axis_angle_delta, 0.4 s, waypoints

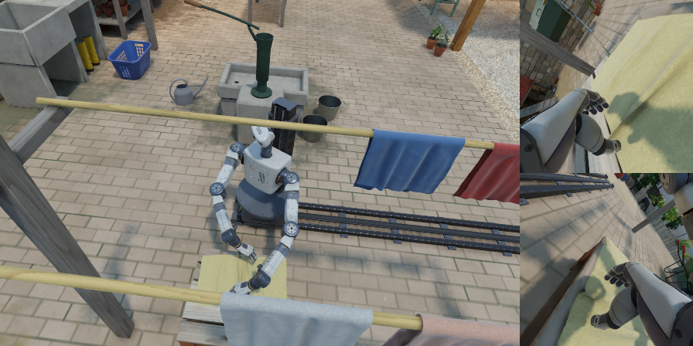R 531 236 295, 12 12 -99, -51 86 4, 74, tips 15 2 124, 21 91 126, 4 91 126, -13 92 122, -27 93 108. L 745 358 296, 20 6 -98, -51 86 -5, 67, tips 15 -6 125, 21 -88 125, 4 -88 126, -12 -89 121, -28 -90 109. Base. Camera 1311 827 2065, -57 -39 -72, -60 80 4

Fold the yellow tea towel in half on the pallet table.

right position: 0.2 0.1 -2.7; rotation: -0.41 0.91 -0.01 3.6; gripper: 7.4; thumb: 0.0 0.0 0.0; index: 0.0 0.0 0.0; middle: 0.0 0.0 0.0; ring: 0.0 0.0 0.0; little: 0.0 0.0 0.0
left position: 0.1 0.1 -3.1; rotation: -0.58 0.82 0.03 1.8; gripper: 6.8; thumb: 0.0 0.0 0.0; index: 0.0 0.0 0.0; middle: 0.0 0.0 0.0; ring: 0.0 0.0 0.0; little: 0.0 0.0 0.0
base: 0.0 0.0 0.0
